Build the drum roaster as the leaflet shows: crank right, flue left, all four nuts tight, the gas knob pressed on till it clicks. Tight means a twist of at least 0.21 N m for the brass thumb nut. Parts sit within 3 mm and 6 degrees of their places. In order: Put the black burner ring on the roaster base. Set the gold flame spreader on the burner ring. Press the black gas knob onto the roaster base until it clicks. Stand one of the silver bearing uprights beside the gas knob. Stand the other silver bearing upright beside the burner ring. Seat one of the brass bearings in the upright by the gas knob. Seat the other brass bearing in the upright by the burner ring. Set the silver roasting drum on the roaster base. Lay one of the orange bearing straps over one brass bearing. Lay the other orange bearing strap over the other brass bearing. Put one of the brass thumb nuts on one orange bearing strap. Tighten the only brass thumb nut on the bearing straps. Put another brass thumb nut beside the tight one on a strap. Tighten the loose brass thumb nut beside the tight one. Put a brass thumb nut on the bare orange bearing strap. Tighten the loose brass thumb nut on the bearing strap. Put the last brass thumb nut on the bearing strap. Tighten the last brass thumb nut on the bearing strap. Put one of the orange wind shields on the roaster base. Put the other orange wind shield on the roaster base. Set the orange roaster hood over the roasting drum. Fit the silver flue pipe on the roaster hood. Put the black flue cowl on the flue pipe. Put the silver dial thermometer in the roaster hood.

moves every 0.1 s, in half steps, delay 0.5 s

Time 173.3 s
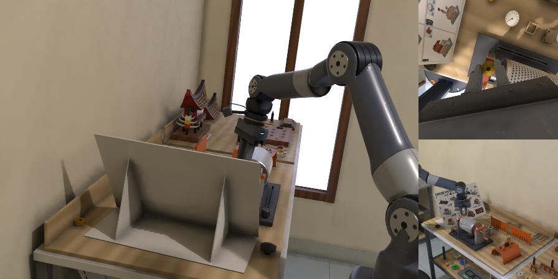C516 R539614590484598493459500591025e590525528

R501498498500500500500
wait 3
R501498498500500500514
R503498500500500500512
hold
hold
R501500498501496498500
R501498498505482497500
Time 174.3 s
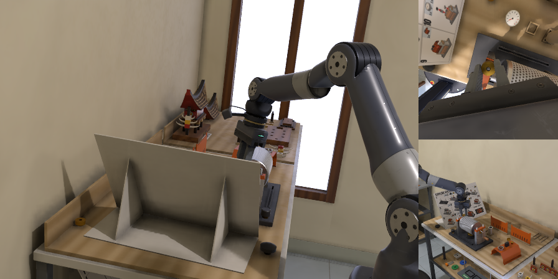C516 R539616590484598493459500591025e590525528

R503496500508466494500
R503496500511450493500
R503498500512438492500
R503500500512434489500
R503500500510436488500
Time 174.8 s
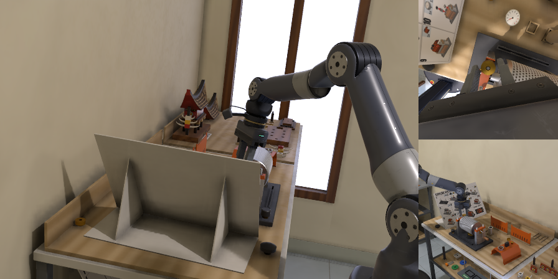C516 R539616590485599493456500590037e589525528

R501502498508448491500
R501502498505464494484
R501500498503482497500
hold
hold
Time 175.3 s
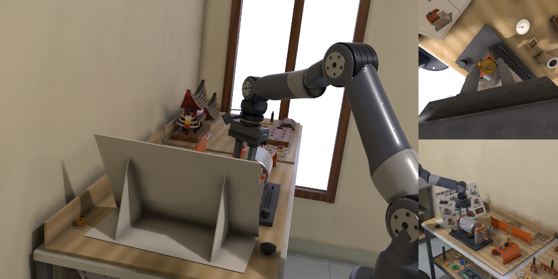C516 R540615591496600498417498555037e587526527

hold
hold
hold
hold
R504498498500544500500
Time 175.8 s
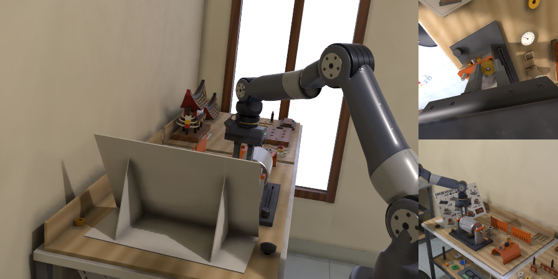C516 R539616591500600500406500535025e586526526

R504498498500588500500
R503498500498604499500
R503498500500606500500
R503498500500606500500
R503498500500604500500
R503498500500606500500
R502498501500606500500
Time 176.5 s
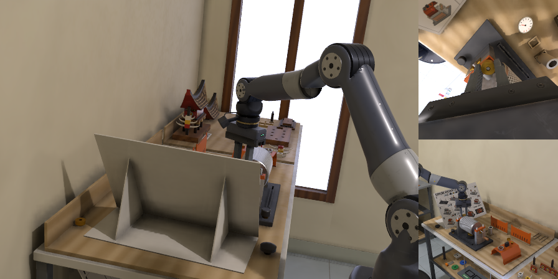C516 R539616591500600500435500576025e586526526

R502498501500604500500
R502498501500602500500
R502498501500604500500
R502498501500604500500
R503498503500604500500
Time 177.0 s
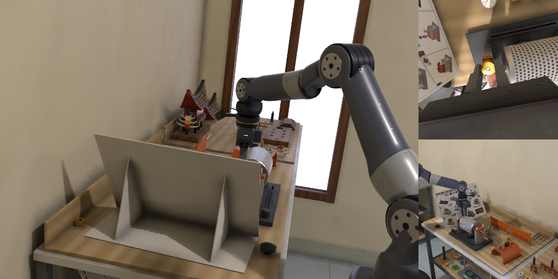C516 R540616590500600500529500596025e586526526

R503498503500604500500
R503498503501604498500
R503498503503606500500
R503498503503606500500
R503498503500604500500
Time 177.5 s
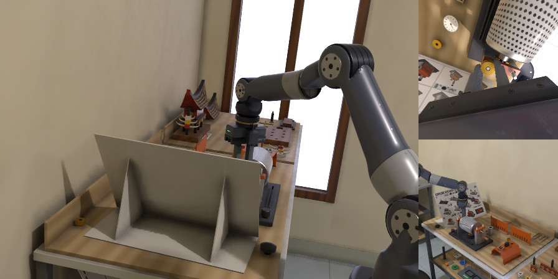C516 R540616590500600499596500529025e585526526

R503498503500606500500
R503498503501606498500
R503498503501604498500
R504498501503604500500
R504498501503604500500
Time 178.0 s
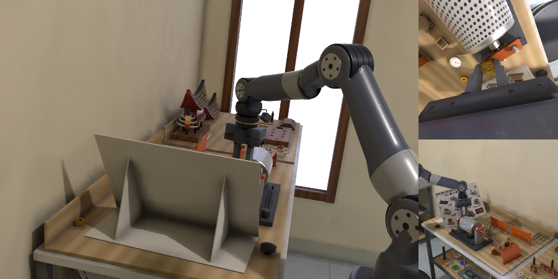C516 R539616590500600499577500437025e585526526

R506498502500602500500
R506498502500604500500
R506498502501598498514
R504498501501562498509
R506498499500516500500
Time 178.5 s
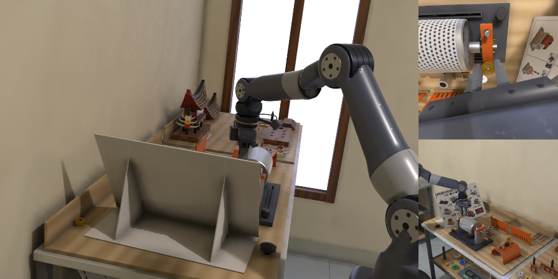C516 R539616590500600500489500401025e585526526

R501498498500460500500
R500498500500418500500
R501498498500400500500
R501500498500396500500
R501500498500396500500
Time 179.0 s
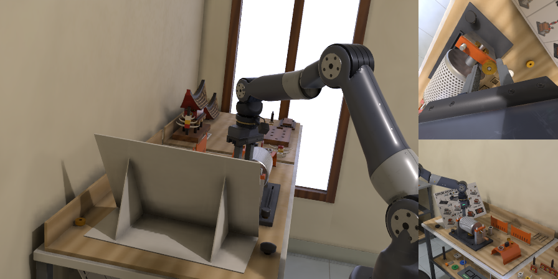C516 R539616591500600500431500427034e586526526

R500498500500396500500
R501498498500396500500
R501500498500398500500
R501500498500396500500
R500498500500398500500
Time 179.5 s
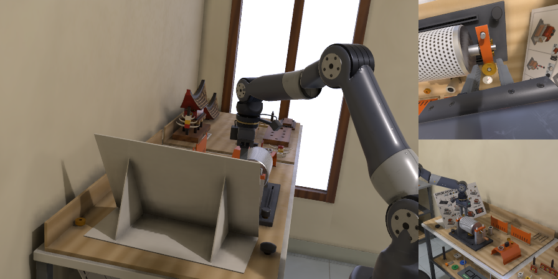C516 R539616590500600500513500401034e586526526

R501498498500398500500
R501500498500396500500
R501498498500396500500
R501498498500396500500
R501498498500396500500
